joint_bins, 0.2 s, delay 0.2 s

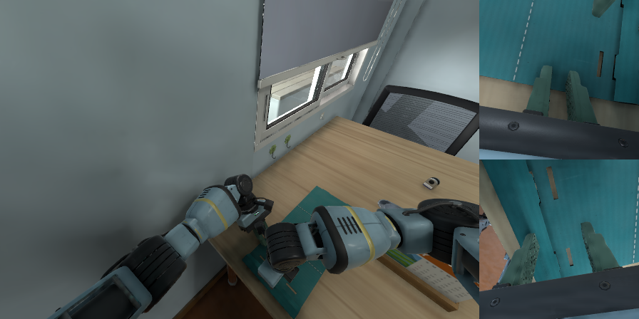R joints 87 33 -99 121 56 -87 52, 342 -119 38, 7 -8 -99, 64 -76 10, 50. L joints 70 -13 -43 40 63 -94 -103, 445 -107 18, -49 -42 -76, -65 76 -1, 18. Torso joints 445. Head -3 41. Camera 173 -3 617, 75 -4 -66, -5 -100 0

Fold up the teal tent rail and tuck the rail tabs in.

128 129 128 128 128 129 126 116 128 128 128 128 128 128 128 41 128 128 128
